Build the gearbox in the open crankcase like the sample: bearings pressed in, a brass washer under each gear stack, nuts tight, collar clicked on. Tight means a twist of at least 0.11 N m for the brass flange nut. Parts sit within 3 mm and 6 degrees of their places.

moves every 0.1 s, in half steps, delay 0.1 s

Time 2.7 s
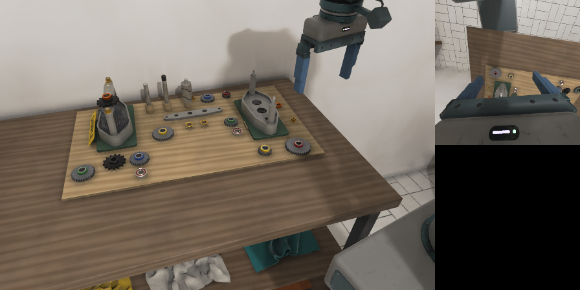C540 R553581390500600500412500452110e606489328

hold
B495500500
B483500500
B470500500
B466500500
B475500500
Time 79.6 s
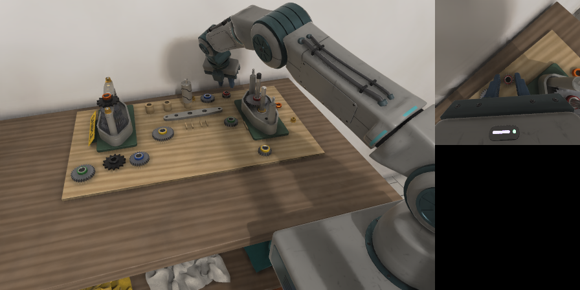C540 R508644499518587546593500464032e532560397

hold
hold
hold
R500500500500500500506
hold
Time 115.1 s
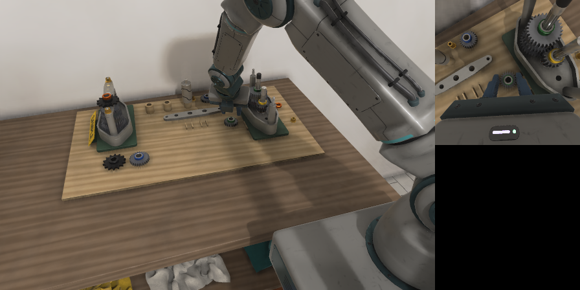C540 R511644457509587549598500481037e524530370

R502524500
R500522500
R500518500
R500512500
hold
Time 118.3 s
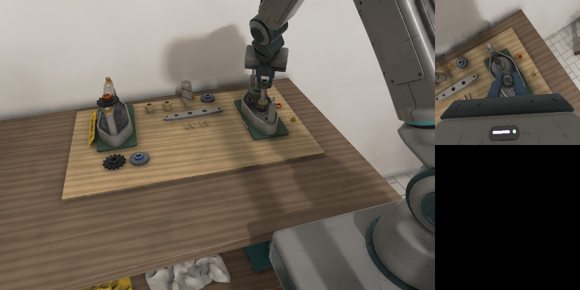C540 R536618462509587548598500481025e546510368

R500518500
R500524500
R500532498
R500540498
R500538500
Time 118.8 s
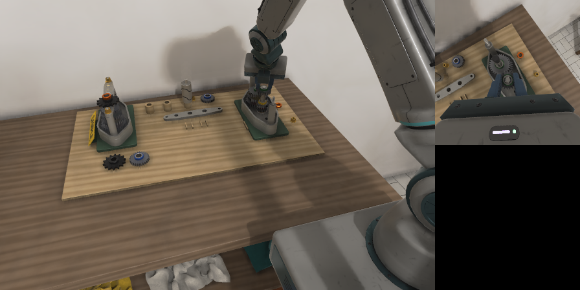C540 R536625462509587549598500481025e543514371

R502532500
R502522500
R502516500
R500508500
hold
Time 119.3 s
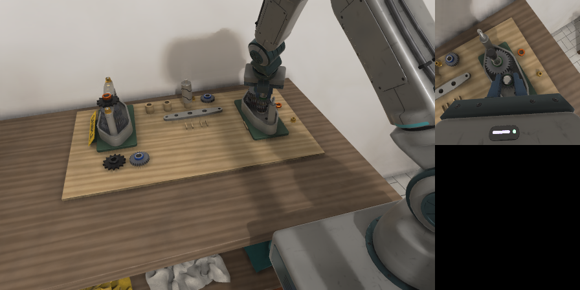C540 R536631462509587549598500481025e541517373

hold
R500502500500500498514
R500502500500500498512
R498500500500500500500
R500500500
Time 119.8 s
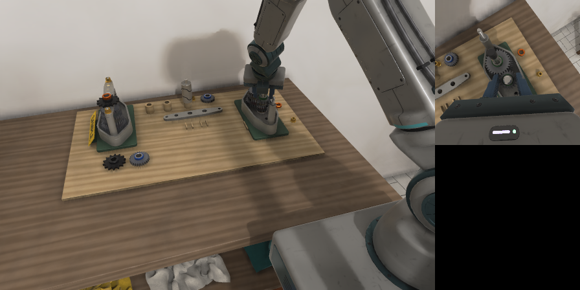C540 R536631462510587549598500481037e540517373

R500484500
R500456500
R494434497e518468471
R482434488
R456450476
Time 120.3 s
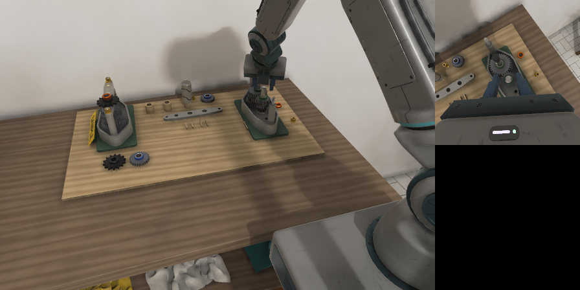C540 R534621461509587549598500481037e543512368

R430466463
R412480452
R404490447
R404500447
R406508448
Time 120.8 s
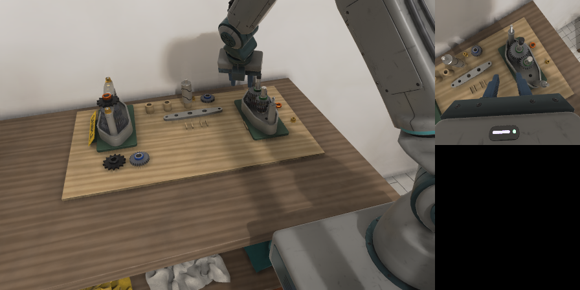C540 R513616450509587549598500481037e535511357

R404512449e450522462
R406514448e449526465
R406518447e451528466
R408520446e453530470
R408524446e453534470
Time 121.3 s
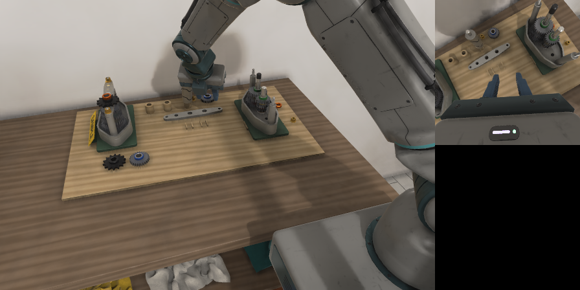C540 R489620437510587549598500481037e523517348

R408528446
R408532446
R408532450
R409536452
R411540452
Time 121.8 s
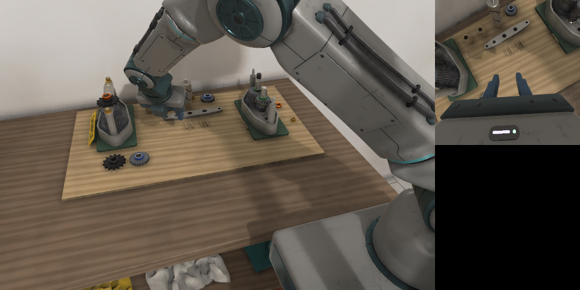C540 R465627424510587549598500481037e511528343

R415546453
R419552455e455568482
R434558463e458568488
R454558474e469558492
R476542489e482538499
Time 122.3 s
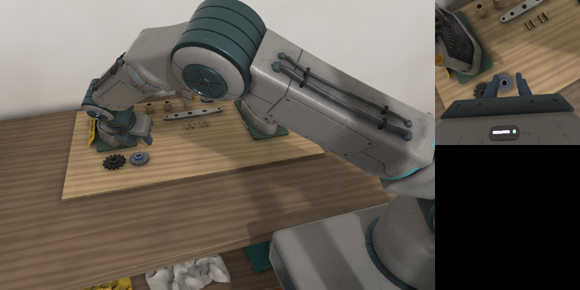C540 R447641414510587549598500481037e501544339

R492520497
R498504498
hold
hold
R500508500
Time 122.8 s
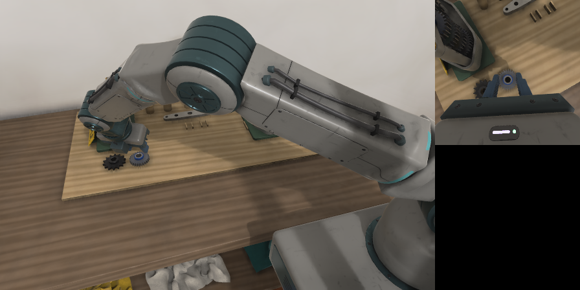C540 R446644413510587549598500481037e500547339

R500516500
R500524500
R498522500
R500516500
R500510500
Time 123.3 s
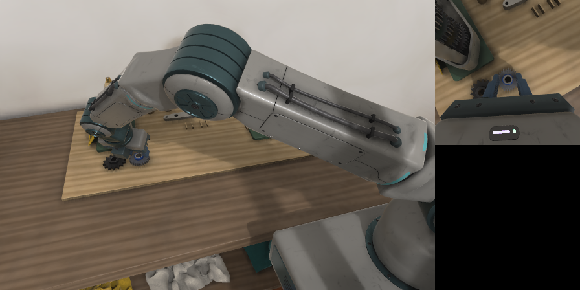C540 R445648413510587549598500481037e499550340

hold
R500502500
hold
hold
R500500500500500500463
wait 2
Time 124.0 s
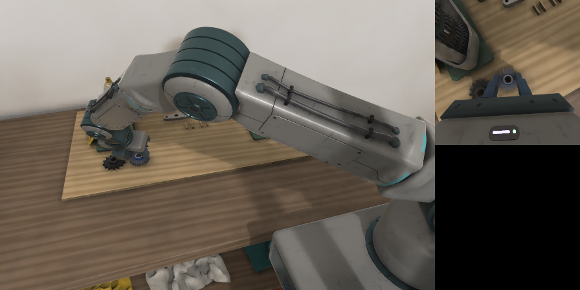C540 R446649413510587549598500481025e499550340

R500500502
R505484503
R511456509
R527432518
R551422535
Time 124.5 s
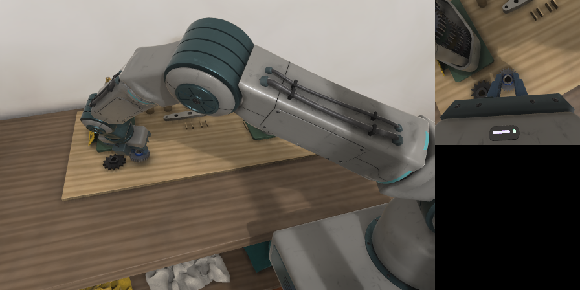C540 R448642415509587549598500481025e501544340

R571426549
R583432557e545432518
R587440561e543440520
R587446563
R590450564
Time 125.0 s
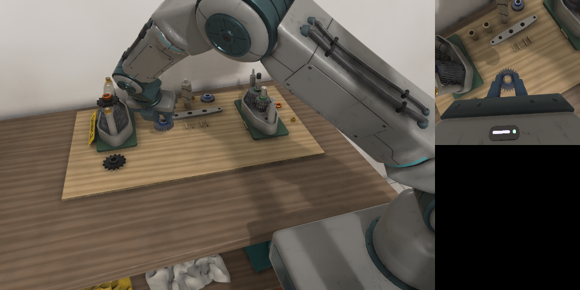C540 R466627427509587549598500481025e510530344

R590454564
R592456564
R590460564
R592462564
R592464564e547474532
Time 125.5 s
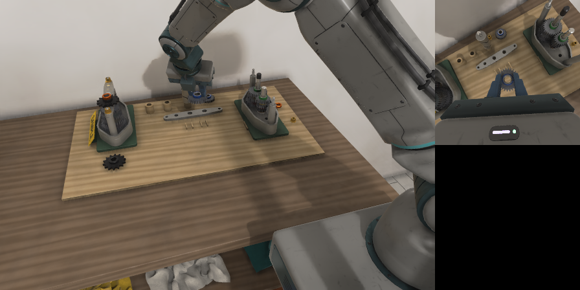C540 R491615445509587549598500481025e526517354

R592466566e547478532
R592470568e547480536
R594474568e550482541
R598476567e550486541
R596484565
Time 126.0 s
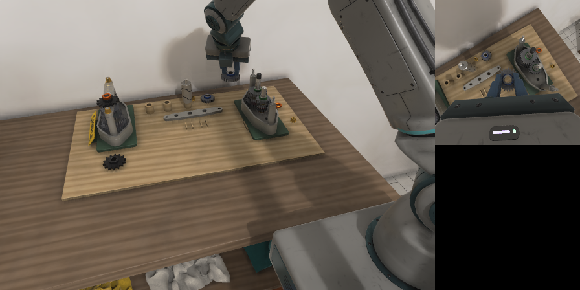C540 R515608462510587549598500481025e539512363

R594492568
R579508558
R556524541
R529528520
hold
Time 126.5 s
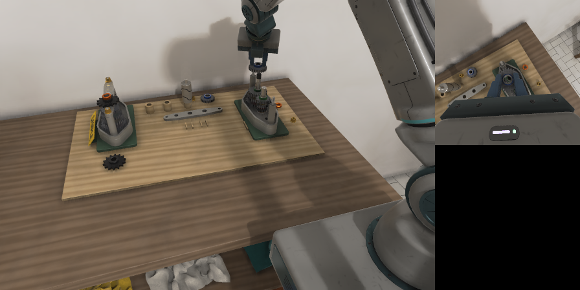C540 R533611474509587549598500481025e547513373

hold
R500498498
hold
R500500500
R500502500
R500506498
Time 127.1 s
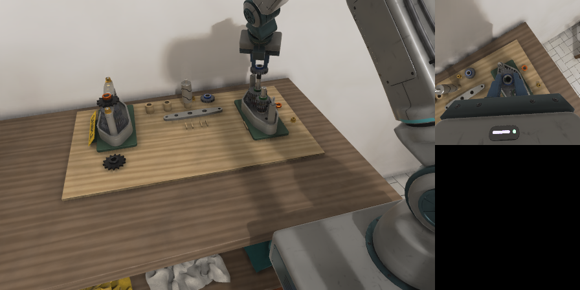C540 R533612474509587549598500481025e547514373

R502510498
R502512500
R500514500
R500518500
R500524500
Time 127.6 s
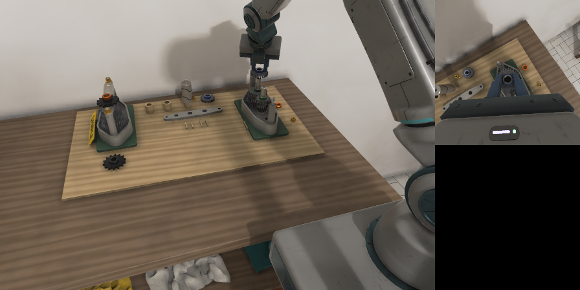C540 R533615474509587549598500481025e546515374

R500532500
R500540500
R500540498
R502534498
R502524500
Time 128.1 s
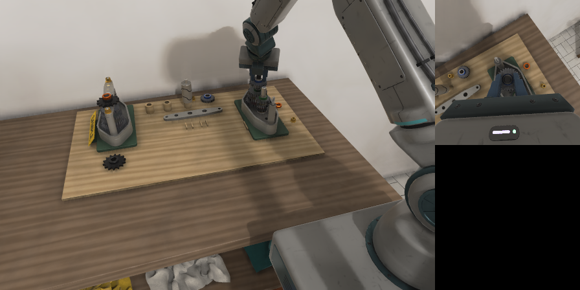C540 R533625474510587549598500481025e543519378

R500516500
R500508500
hold
hold
R500502500500500500515
R500502500500500500512
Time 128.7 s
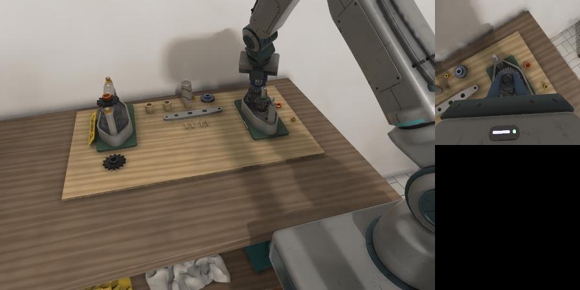C540 R533627474509587549598500481025e542520378

hold
hold
R500494500
R500468500
R498438500e515472480
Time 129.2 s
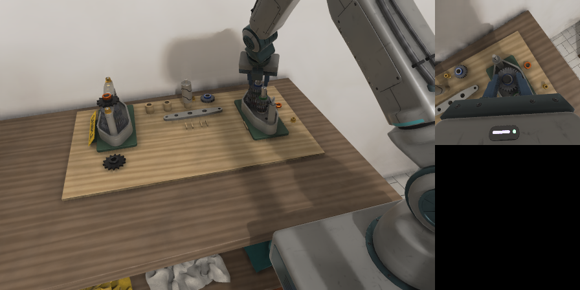C540 R533626474509587549598500481037e543519378

R490424503500496500500e519470479
R479432509498488500500e520476487
R460458520498480500500e519494505
R441486528500472500500
R428514532500466500500
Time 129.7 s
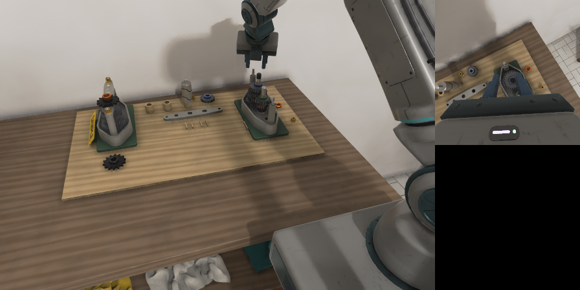C540 R527612477504587549600500491037e547516377

R420530535500464500500
R420544535500462500500
R418556538500462500500
R418566536500462502500e507570568
R420574535500462502500e518580572
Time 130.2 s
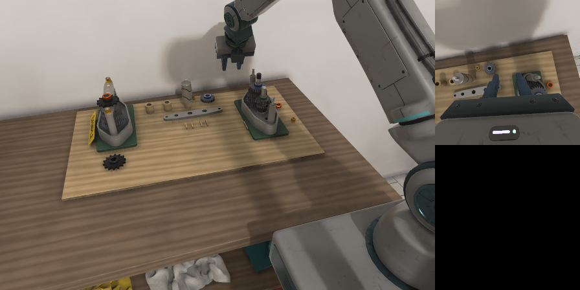C540 R507621486490587548597499523037e548529391

R426578533502464502500e520590572
R433582529502470502500e515596565
R450574521500478502500e511584547
R471560512500486502500e504562532
R488534504
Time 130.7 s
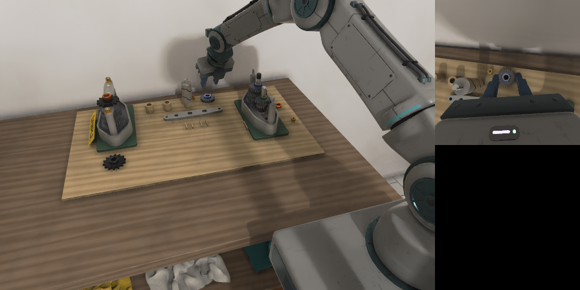C540 R491640493477587543588500547037e551550404

R496514501
hold
hold
R500508500
R502518500
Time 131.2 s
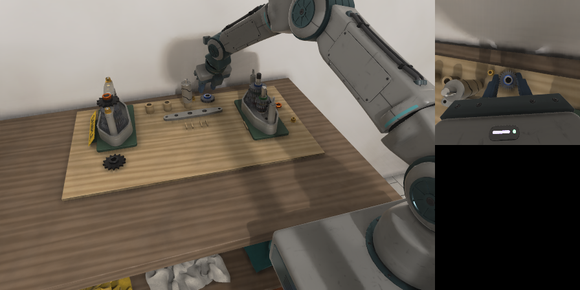C540 R490644493476587543588500548037e551552405

R502524498e505516509
R502524498
R500518500
R500512500
hold
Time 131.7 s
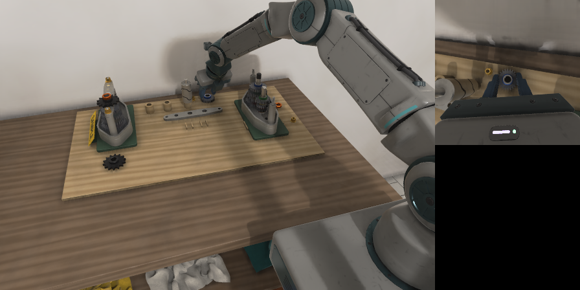C540 R490649493476587543588500548037e551555406

hold
hold
R500500500500498500463
hold
R500500500500500500500
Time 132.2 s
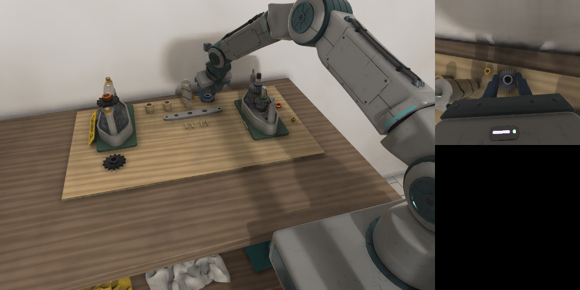C540 R490649493476587543588500548026e551555406

hold
R500496500
R502472500
R505444495500502500500
R523426477500506500500
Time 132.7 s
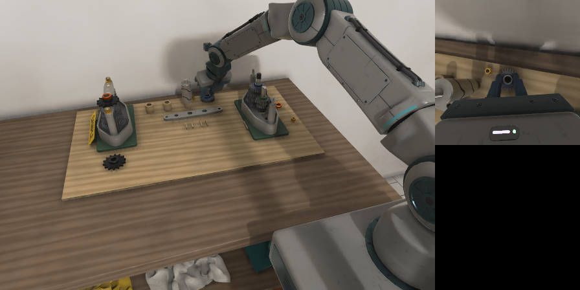C540 R490648493476587543588500548025e552554406

R542430454500510500500
R558434439500516500500
R567438432500520500500
R573444429500522498500
R577448429498524498500
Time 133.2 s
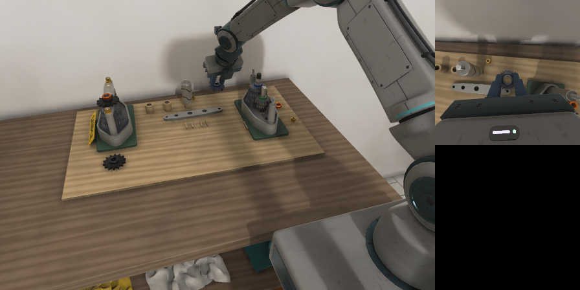C540 R503629480481586547593500537025e556526392

R581450432498526498500
R584450438500528500500
R585452446500532500500
R584454454500536498500
R577466471498538498500
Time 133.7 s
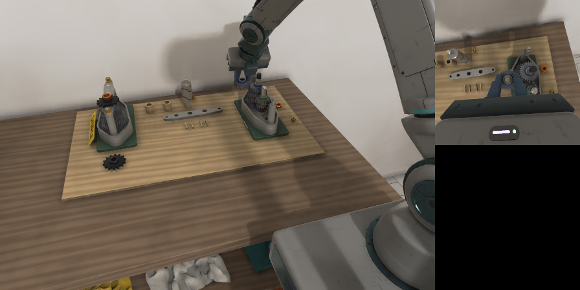C540 R523617464493587549599501513025e559508374

R565480487500536498500
R547504502500526500500
R527522504500516500500
R513522504500508500500
hold
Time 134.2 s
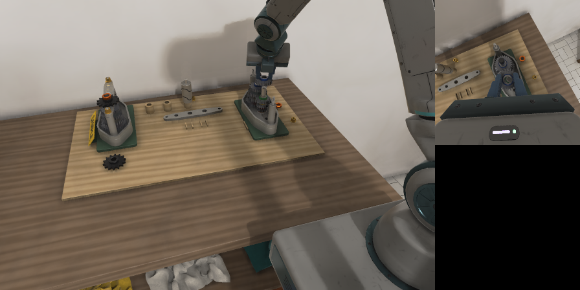C540 R536616462505587549600500490025e557507371

hold
hold
R500500500
R500504500
R500508500
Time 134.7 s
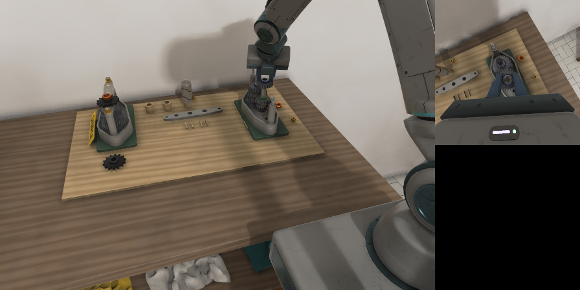C540 R536617462505587549599500490025e556507371

R500512500
R500514500
R500516500
R500520500
R500524500
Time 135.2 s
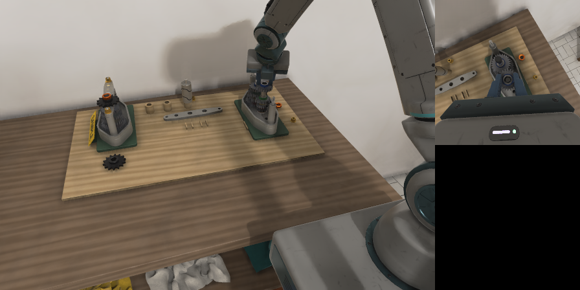C540 R536621462505587549599500490025e554509373

R500526498
R500526498
R502520500
R500512500
hold
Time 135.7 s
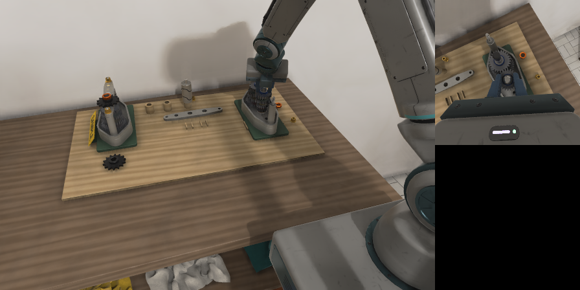C540 R536626462505587549599500490025e551512374

hold
R500500500
hold
R502500500500500500514
R502500500500500500508
hold
R500500500
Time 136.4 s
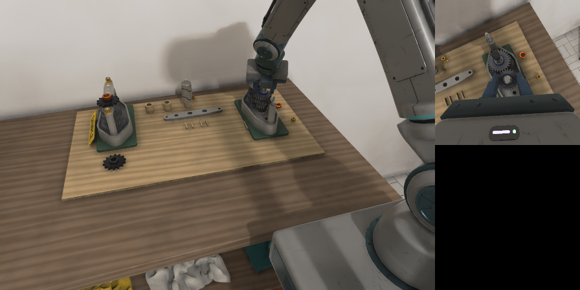C540 R536627462505587549599500490033e551512375

R500496500
R500470500e508486487
R496444501e523474479
R482432502500496500500e530474482
R463440511500490500500e527484492
